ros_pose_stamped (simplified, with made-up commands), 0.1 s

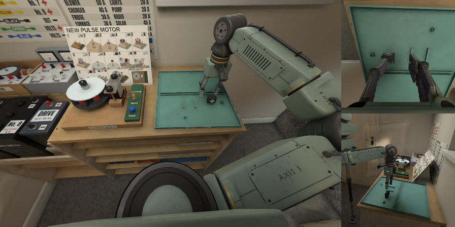R 644 -203 96, 0 1 -100, 1 100 1, 54. Base. Head -3 52. Camera 231 -4 467, 62 -4 -78, -6 -100 0
pose: {position: {x: 0.6438, y: -0.2031, z: 0.0963}, orientation: {x: 0.006, y: 1.000, z: 0.003, w: 0.001}}
gripper: {position: 0.0544}
base: {forward: 0.0000, left: 0.0000, turn_left: 0.000}
head: {pan: -0.057, tilt: 0.901}

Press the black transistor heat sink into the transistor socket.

pose: {position: {x: 0.6457, y: -0.2232, z: 0.0953}, orientation: {x: 0.012, y: 1.000, z: -0.001, w: 0.000}}
base: {forward: 0.0000, left: -0.0001, turn_left: 0.000}
head: {pan: -0.055, tilt: 0.899}
